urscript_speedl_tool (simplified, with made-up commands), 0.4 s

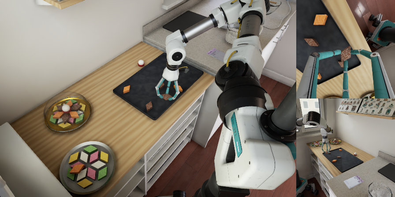R 101 827 765, -8 100 1, -23 -1 -97, 35, tips 0 -24 200, 21 13 199, -20 11 199. Base. Camera 915, 0 74 67, 100 0 0

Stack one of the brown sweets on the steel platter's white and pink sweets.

speedl(in_tool([-0.127, 0.158, 0.010, 0.00, -0.03, -0.72]), a=5)
rq_move(225)
set_thumb([0.000, 0.000, 0.000])
set_index([0.000, 0.000, 0.000])
set_middle([0.000, 0.000, 0.000])
set_base([0.000, 0.000, 0.000])
